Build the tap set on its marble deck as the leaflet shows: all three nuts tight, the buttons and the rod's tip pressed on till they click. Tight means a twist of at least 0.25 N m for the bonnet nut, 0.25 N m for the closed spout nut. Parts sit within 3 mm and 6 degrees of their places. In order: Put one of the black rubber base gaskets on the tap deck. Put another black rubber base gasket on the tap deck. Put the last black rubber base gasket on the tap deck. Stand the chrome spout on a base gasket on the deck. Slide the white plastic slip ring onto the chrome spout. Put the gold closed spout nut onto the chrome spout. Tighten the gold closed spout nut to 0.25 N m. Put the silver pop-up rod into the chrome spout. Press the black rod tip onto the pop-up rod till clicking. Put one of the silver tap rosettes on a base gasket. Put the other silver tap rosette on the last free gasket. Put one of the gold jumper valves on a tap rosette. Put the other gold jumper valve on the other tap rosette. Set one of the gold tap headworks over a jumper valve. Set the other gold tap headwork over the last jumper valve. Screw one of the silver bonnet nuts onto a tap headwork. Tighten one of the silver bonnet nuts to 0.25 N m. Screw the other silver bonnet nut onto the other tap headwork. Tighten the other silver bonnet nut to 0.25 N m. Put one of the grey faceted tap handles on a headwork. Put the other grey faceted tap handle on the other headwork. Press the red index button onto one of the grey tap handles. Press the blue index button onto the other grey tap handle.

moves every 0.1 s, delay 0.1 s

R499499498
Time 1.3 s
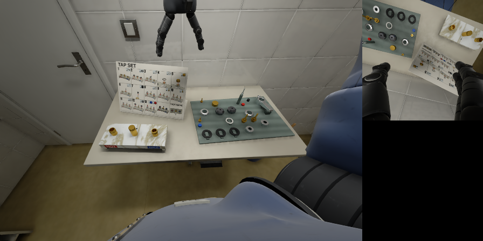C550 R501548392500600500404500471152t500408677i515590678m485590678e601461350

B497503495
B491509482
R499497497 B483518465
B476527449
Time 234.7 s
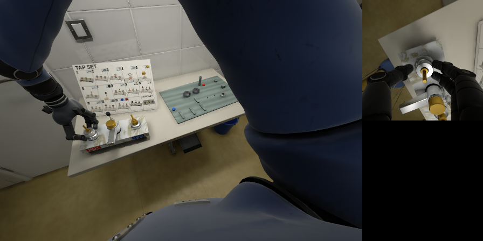C549 R391618337500600500497500600042t500467676i515531678m485532678e481464335

R501499499501475500500t500504500i500501500m500501500
Rt500504500
R500499498500499500500t500504500i500502500
Rt500501500
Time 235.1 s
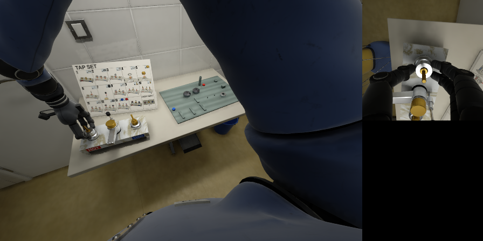C550 R392618337500600500460500592036t500472676i515530678m485531678e481464334

R500499499500505500500t500506498i500493498m500494499
R500499499500524500500t500513495i500487496m500488497
R499499499500543500500t500510497i500490498m500491498
R499498500500553500500m500491498
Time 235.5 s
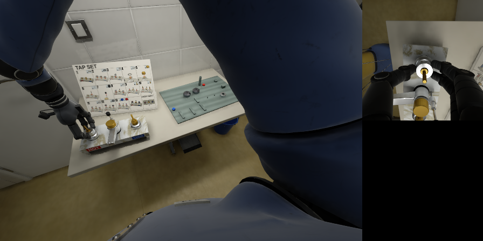C549 R392619337500600500473500596033t500474676i515528678m485530678e482465336

R500498500500555500500t500512496i500490498m500489498
R500498500500554499500t500515495i500488497m500488497
R500498499500554499500t500518493i500486496m500486496
R500498499500554499500t500519493
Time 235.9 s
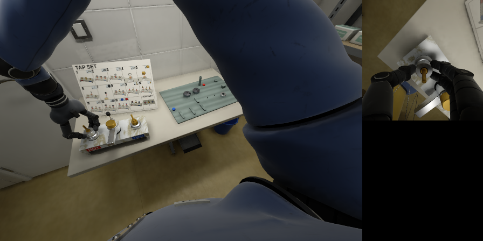C550 R391619337500600500548500588032t500474676i515527678m485529678e485473346

R501498499500554500500e505521519
R501498499500554500500
R501498499500553499500
R502498499500553499500
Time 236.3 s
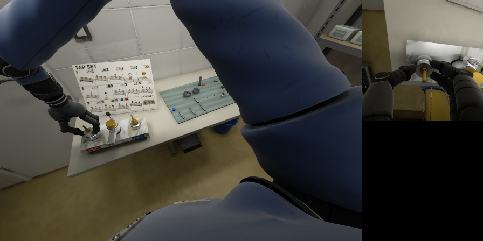C550 R391619338500600500596500528031t500474676i515527678m485528678e488482354

R502498498500553499500e504522515
R502498498500554500500
R502497498500553500500
R502497498499552499500e503521513
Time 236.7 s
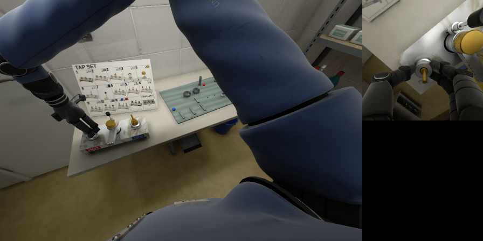C550 R391619338500600500589500454031t500474676i515527678m485528678e490491361

R501498497499551499500
R501497497500551499500
R501497497500551500500e501520509
R501497497500552500500
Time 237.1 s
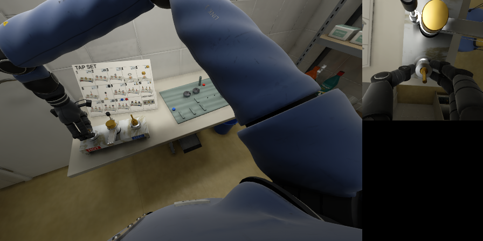C550 R392619338500600500533500406031t500473676i515526678m485527678e491500366

R501497497499552500500
R501497497499551499500e501517507
R500497497499551499500
R500497496500551499500
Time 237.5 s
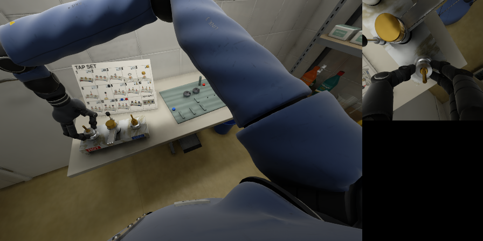C550 R392619338500600500460500408031t500474676i515526678m485528678e492508369

R500497497500550500500
R499497497500548500500e501514505
R499497497500547500500e500496499
R499497497500547500500e500494498
